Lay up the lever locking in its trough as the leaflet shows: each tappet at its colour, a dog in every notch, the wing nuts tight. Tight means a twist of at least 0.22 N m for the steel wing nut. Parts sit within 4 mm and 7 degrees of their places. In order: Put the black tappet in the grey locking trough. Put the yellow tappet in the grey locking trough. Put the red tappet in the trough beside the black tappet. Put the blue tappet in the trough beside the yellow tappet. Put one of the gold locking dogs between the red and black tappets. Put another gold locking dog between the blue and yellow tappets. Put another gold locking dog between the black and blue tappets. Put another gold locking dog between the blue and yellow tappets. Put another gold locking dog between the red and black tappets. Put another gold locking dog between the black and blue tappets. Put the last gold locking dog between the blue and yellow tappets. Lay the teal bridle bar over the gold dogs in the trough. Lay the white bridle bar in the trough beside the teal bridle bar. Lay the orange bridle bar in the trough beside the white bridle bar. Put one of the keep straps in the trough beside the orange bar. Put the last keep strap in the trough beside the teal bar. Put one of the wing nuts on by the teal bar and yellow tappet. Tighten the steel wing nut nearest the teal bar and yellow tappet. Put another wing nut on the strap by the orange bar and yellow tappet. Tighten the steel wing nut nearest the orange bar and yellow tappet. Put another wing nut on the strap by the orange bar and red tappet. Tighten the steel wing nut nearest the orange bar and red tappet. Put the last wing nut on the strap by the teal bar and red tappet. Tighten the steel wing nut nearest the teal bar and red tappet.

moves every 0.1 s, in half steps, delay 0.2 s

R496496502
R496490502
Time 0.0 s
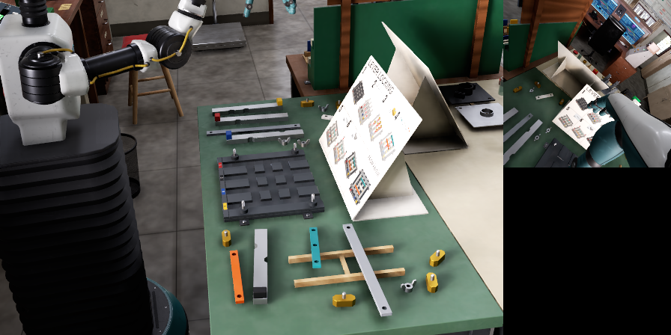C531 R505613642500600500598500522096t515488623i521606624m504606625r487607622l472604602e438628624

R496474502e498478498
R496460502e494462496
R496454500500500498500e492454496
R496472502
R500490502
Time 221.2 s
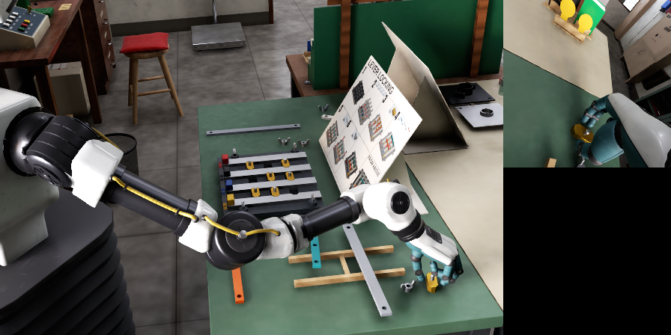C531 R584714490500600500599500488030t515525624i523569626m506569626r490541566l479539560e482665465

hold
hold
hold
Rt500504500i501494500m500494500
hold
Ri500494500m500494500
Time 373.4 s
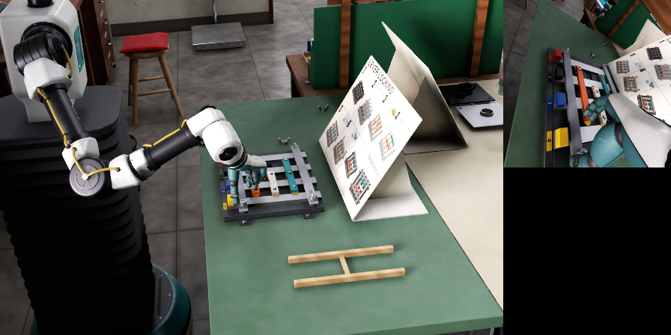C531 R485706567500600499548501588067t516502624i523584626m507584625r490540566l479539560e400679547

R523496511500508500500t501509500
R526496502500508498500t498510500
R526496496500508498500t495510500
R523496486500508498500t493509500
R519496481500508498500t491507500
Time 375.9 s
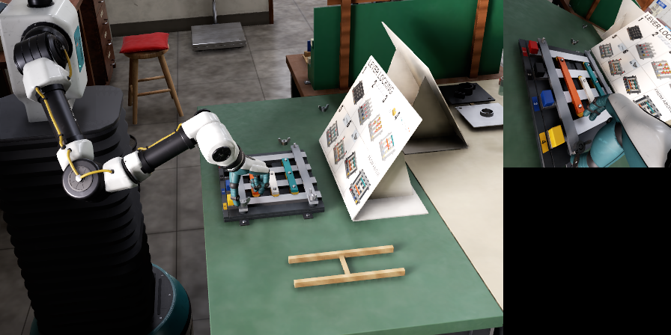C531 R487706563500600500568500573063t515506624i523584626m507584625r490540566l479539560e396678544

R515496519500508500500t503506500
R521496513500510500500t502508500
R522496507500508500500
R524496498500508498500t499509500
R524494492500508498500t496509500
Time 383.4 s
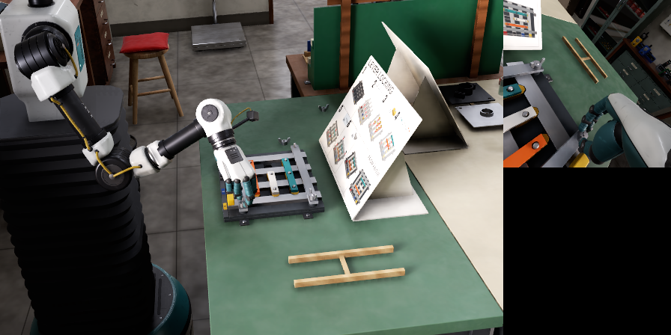C531 R485706558500600500550500413012t511530623i523551623m508563626r490541557l479540552e401694584

Ri499496500m499488497r500502499l500501500
hold
Rt505510497i499495499m499487496
R496498500500506500500t505509498i500498500
R496498500500514502500t505506499i501501501m498490496
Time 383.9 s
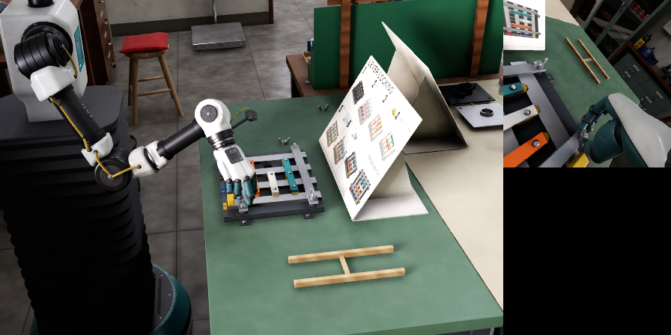C531 R485705558500600500554500416011t511531623i522551624m507563627r490543556l478542551e400695583

R496498502500518502500t505503500i501503501m498492497
R494498502500516502500i501508501m498496497r500499501
Rt506503500i500508501r500499502l501499502
Rt506502500i500507501m499496497r500499503l501499503
R494498500t506503500m499494498r500499504l501498503
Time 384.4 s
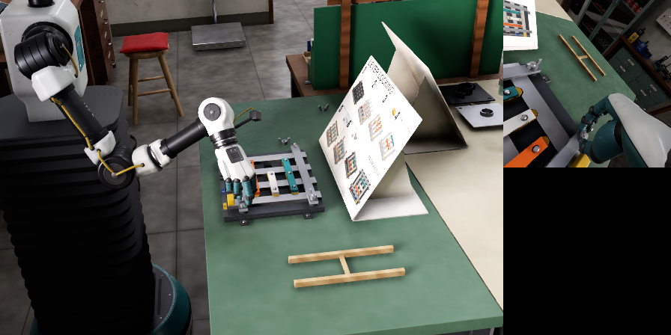C531 R485705558500600500546500411015t509529624i523554624m508564627r490543556l478542551e402694585

Rt506507499i500499499m498492497r500499502
Rt506513497i500495498m498489496
R494498500500490500500r500500499l500501500
R494498500500464500500t506506499i500502500m498494497r500500501l500500501
R494496500500440500500t506497501i500511502m499501499r500501503l500500503
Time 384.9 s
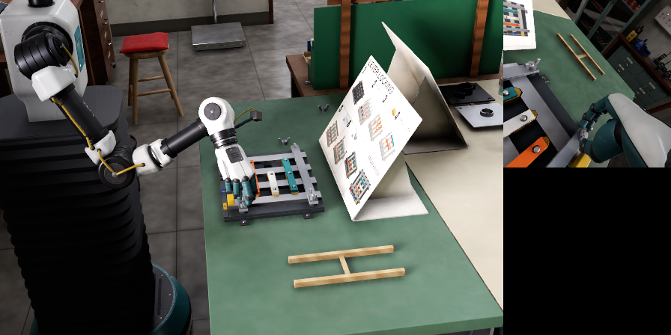C531 R485705559500600500546500411014t509531623i523556624m508565627r490541560l479540554e402694585

R494492500500430500500t505492501i501514502m499505499r500500504
R494484502500434500500t503492501l500500503
R496474504500450500500m499505499r500500502
R500468504500460500500i500502500m500502500r500500502l500500502
R500470504500460500500m499500500
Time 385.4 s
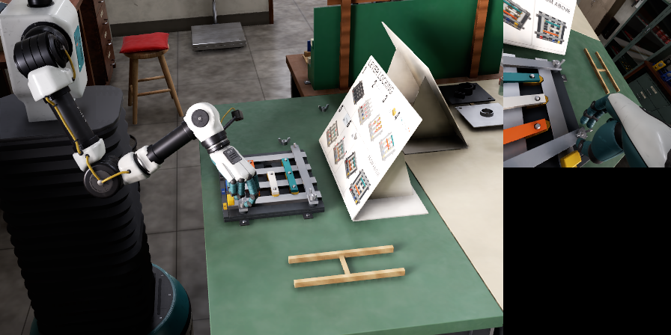C531 R484704558499600500581500441028t515525624i524568625m507569625r490541563l478540558e394695572

R500472502500452500500m500499500r500499501
R498474502502444500500m500499500r500499501l501499501
R498472502502440498500
R496472502502438498500
R498470502500440500500t500501500
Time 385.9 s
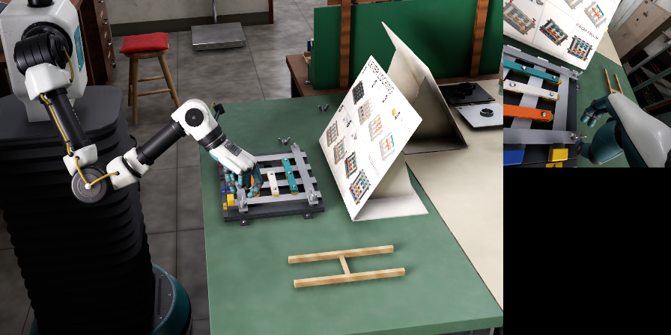C531 R484699559499600499596501471031t515524625i524569625m506569625r490541565l478540559e392691560

R498470502500438500500
R498474504502448500500
R498484504502468500500
hold
hold
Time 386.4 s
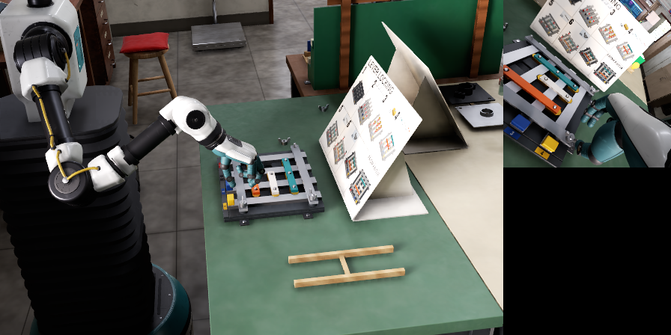C531 R484693559500600499598501520030t515525624i524569625m506569625r490540566l479539560e389676538

hold
hold
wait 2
R500498500
hold
hold
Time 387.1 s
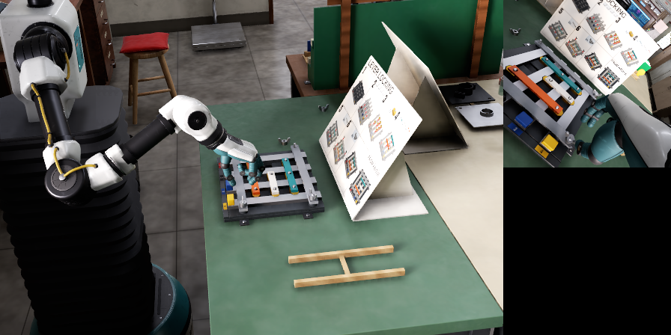C531 R484692559500600500597500525030t515525624i524569625m506569625r490540566l479539560e389675537

hold
B500500502
B502499509
B505498519
B509497532
B512496543
B514495554
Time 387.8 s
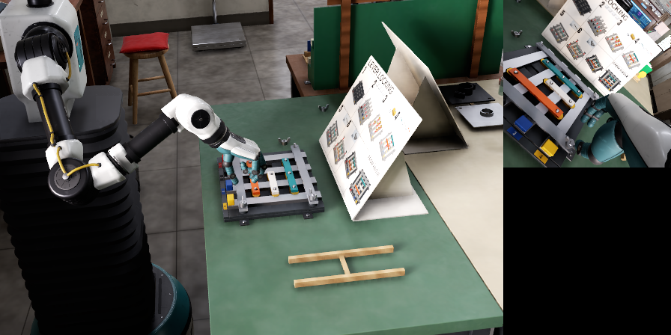C531 R487692562500600500596500528030t515525624i524569625m506569625r490540566l479539560e392675537

B516494563
B518493571
B520493576
B521493581
B522493583
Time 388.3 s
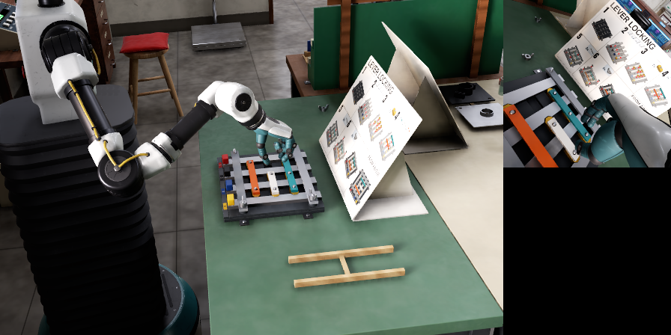C531 R510692591500600500588500548030t515525624i524569625m506569625r490540566l479539560e427675548

B522493582
B522493581
B521493579
B519494573
B517494566
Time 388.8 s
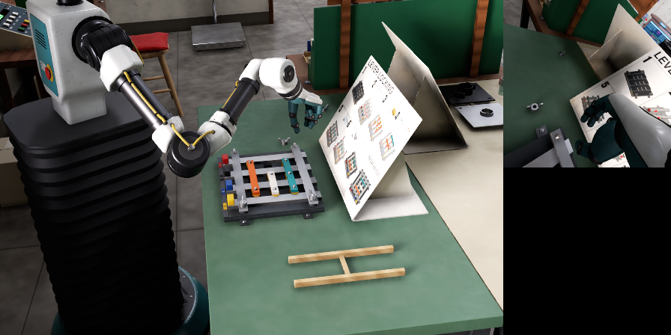C531 R529692637500600500570501572030t515525624i524569625m506569625r490540566l479539560e461675572

B515495557
B512496547
B509497537
B506497525
B503498513
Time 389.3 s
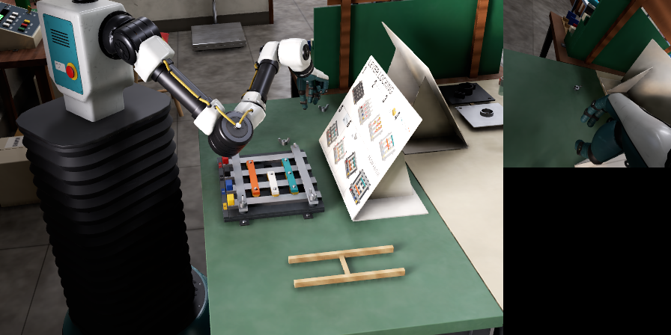C531 R533692672500600499553501585030t515525624i524569625m506569625r490540566l479539560e480675592

hold
hold
hold
hold
R510508525500484500500
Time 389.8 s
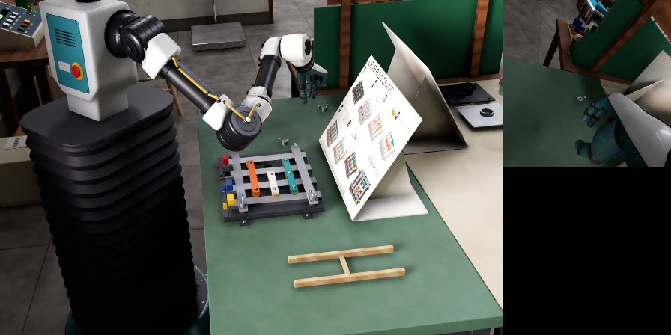C531 R533692677500600500550500586030t515525624i524569625m506569625r490540566l479539560e482674594

R523520550500464500500
R536532580500444500500
R543536594500436500500
R540534591500438500500
R533528580500444497500
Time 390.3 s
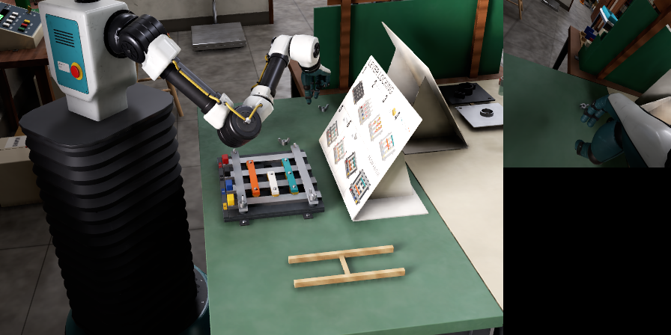C531 R537696685500600499532501595030t515525624i524569625m506569625r490540566l479539560e482679608

R530524569500450497500
R527520561500456497500
R523518552501462498500
R515512537501474498500
R508504521501484498500
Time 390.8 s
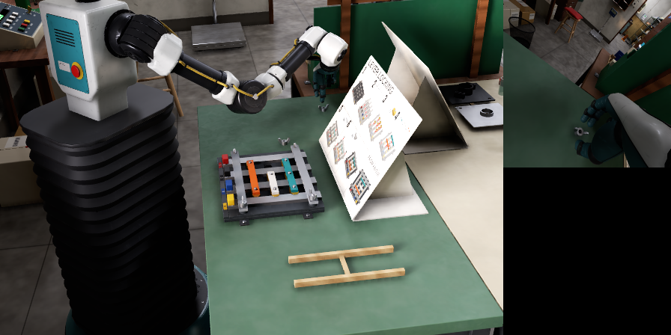C531 R546704704499600499487501599030t515525624i524569625m506569625r490540566l479539560e486671641

hold
R498496499
hold
hold
hold
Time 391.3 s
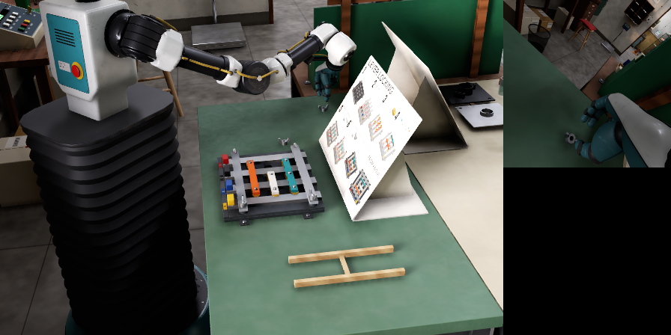C531 R549706710500600500474500597030t515525624i524569625m506569625r490540566l479539560e488662650

hold
hold
R496494499
hold
hold
R496496499
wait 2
R495508496
R495520493
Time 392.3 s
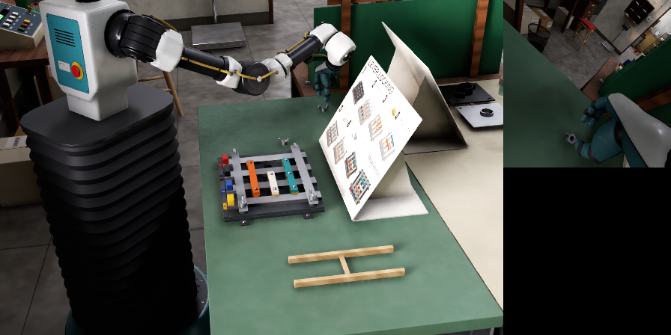C531 R549706710500600500474500597030t515525624i524569625m506569625r490540566l479539560e488663650

R497534492
R498536490
R498532493
R497522495
R497510497
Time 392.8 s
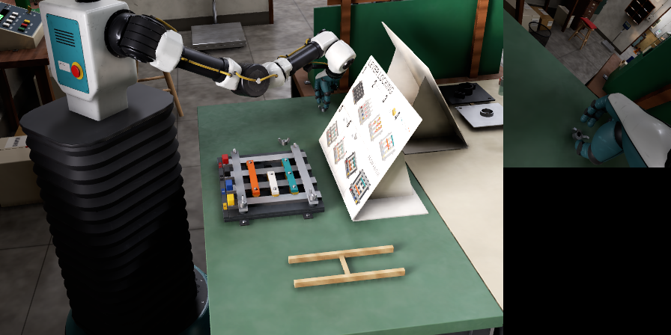C531 R549713708500600500474500597030t515525624i524569625m506569625r490540566l479539560e488664649

R494504498
hold
hold
hold
Rt500505500i500495500m500495500
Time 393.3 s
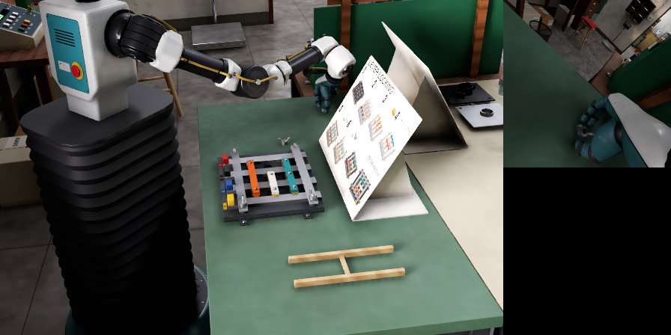C531 R549716708500600500474500597030t515525624i524569625m506569625r490540566l479539560e487665649

hold
Rt500505500m500495500
Rt500505500i500495500m500495500
Rt500504500i500495500m500495500
Rt500505500i500495500m500495500
Rt500505500i500495500m500495500
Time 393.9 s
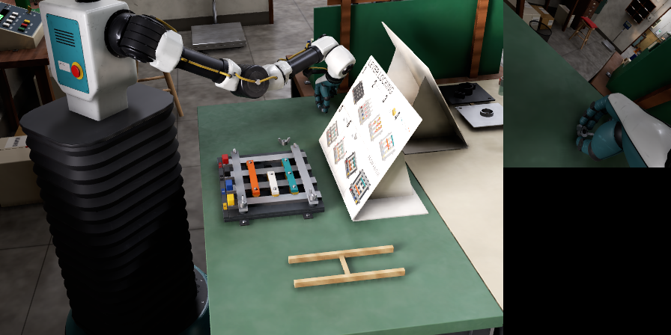C531 R549716708500600500474500597017t515531625i524563625m506563625r490540566l479539560e487665649

Rt499500500i500495500m500499500
Rt500507498i499497499m500497499l500500499
Rt501515494i498494497m500494496r500500497l500500497
Rt503522491i498493496m499491495
Rt503520493i498492497r500500497l501500497
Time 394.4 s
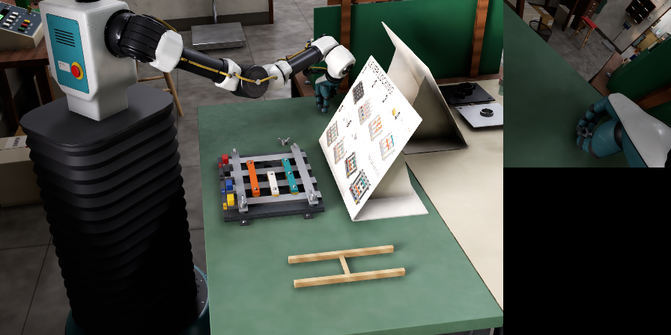C531 R549716708500600500474500597012t515533625i524559626m506559626r490540566l479539559e487664649

Ri498490497m499490496r500500497l501501497
Rt502518494r500500497
R497490497r500500497l500500498
R494484495500498500500r500500497l500500498
R473474473500488500500
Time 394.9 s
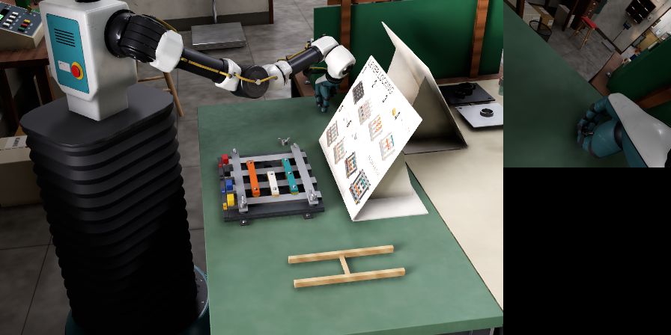C531 R549716708500600500474500597009t516535624i523560626m505559625r490540560l479540555e487665649

R447470451500476500500t501519493r500501497l500501498
R428466431500466500500
R420464424500462500500
R417462422499460502500r499501499l500501499
R419464423500460503500
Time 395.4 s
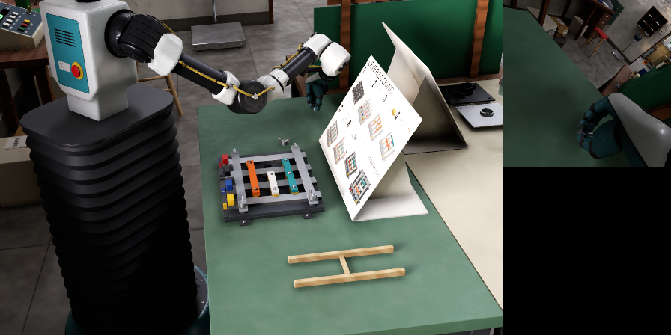C531 R539710698501600500459500591009t515535624i523559625m505559625r491541557l479540552e486672638

R419464423500460503500
R419466423500460503500r500501499l500501499
R419464423499460502500
R423466427499462502500
R447476451500474503500
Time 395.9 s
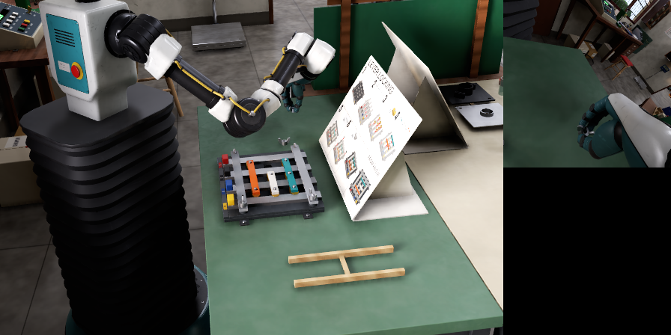C531 R520702680501600500432501573009t515535624i523558625m505559625r490542556l478542551e485677614

R474488478
hold
hold
hold
hold
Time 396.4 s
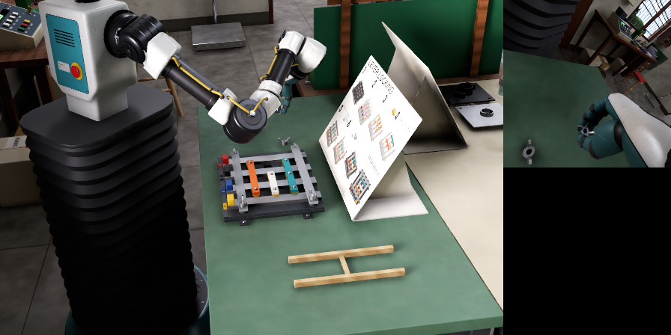C531 R512699671500600500422500562009t515535624i523558625m505559625r490542556l478542551e486672599

hold
R500496500
hold
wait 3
B499504493
B497511480
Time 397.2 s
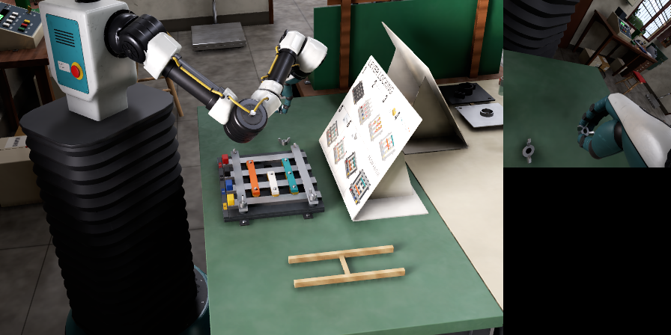C531 R512699671500600500422500562009t515535624i523558625m505559625r490542556l478542551e486672600

R494496500 B494519464
B492526450
B490532439
B490536430
B489539424
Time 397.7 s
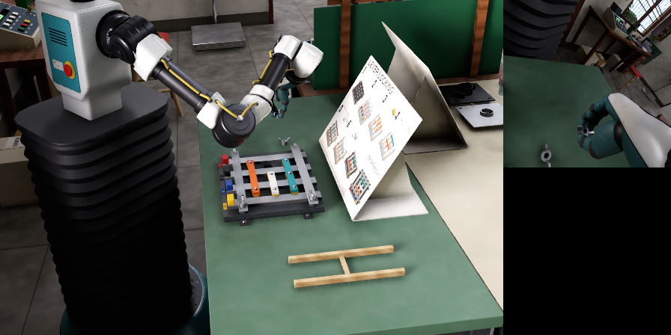C531 R508699662500600500428500569009t515535624i523558625m505559625r490542556l478542551e475672593

B489540422
Rt501518494m500490495r500501500 B489539424
B490537429
B491533437
B492527448
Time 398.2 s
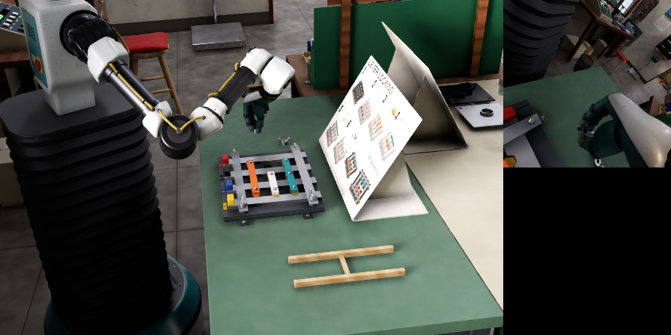C531 R488699637500600500450500587009t514535624i523558625m505559625r490543556l478542551e434672579

B494519463
B497511478
hold
hold
hold
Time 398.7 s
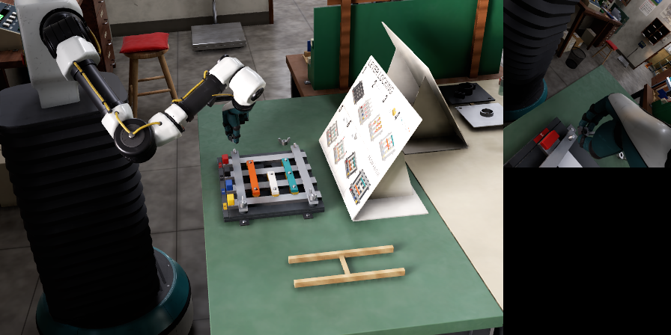C531 R476699627500600500463500593009t514535624i523558625m505559625r490543556l478542551e419672577

hold
hold
hold
hold
Rt503518493
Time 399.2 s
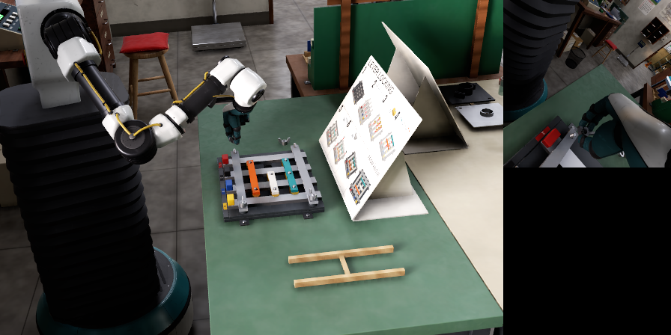C531 R477699626500600500463500593009t514535624i523558625m505559625r490543556l478542551e419672577

hold
hold
R494502499
R491508496
R491508496
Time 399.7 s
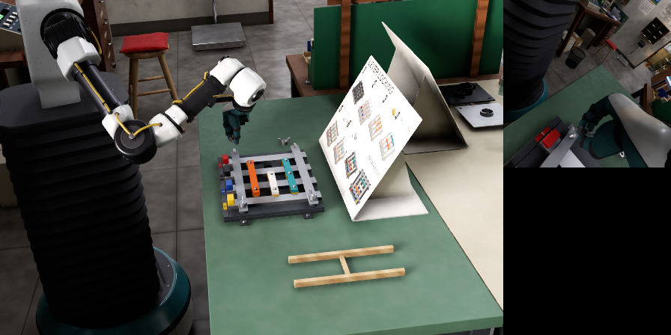C531 R477699626500600500463500593009t514535624i523558625m505559625r490543556l478542551e419672578

R495504497
hold
hold
hold
hold
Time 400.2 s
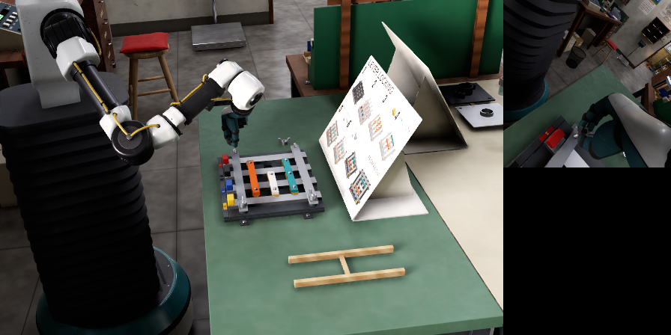C531 R476701626500600500463500593009t514535624i523558625m505559625r490543556l478542551e417672576

R498498500502500502500
R498498498503502505500
R498502498
R498506500
R498510500
R498508500
R500504500
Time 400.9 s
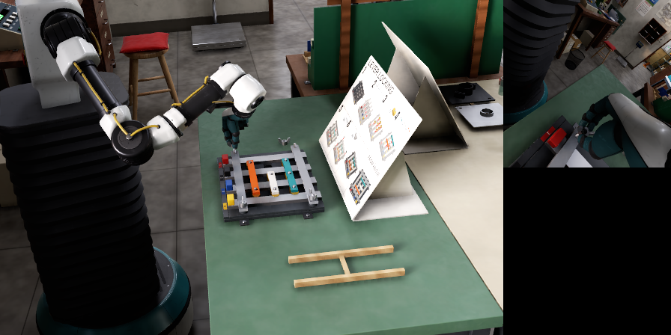C531 R476702625498600502464498593009t514535624i523558625m505559625r490543556l478542551e417672576

R499502504
hold
R495498505
R493498503
R494498499
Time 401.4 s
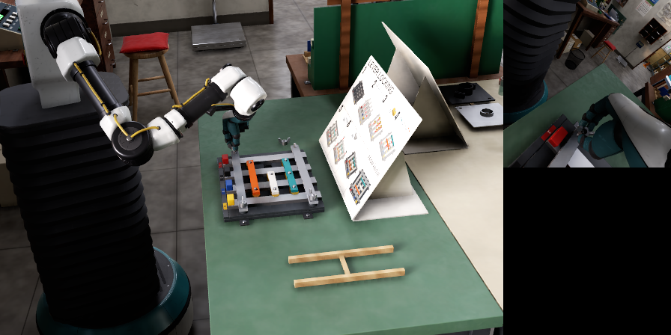C531 R476704625498600502464498593009t514535624i523558625m505559625r490543556l478542551e417673577

R498500498
R500500498
R500502500
R500504502
R500508502
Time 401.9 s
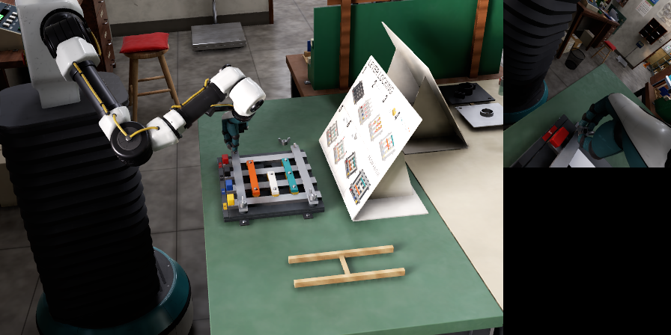C531 R476704625498600502464498593009t514535624i523558625m505559625r490543556l478542551e416673576

R500496502
hold
hold
hold
hold
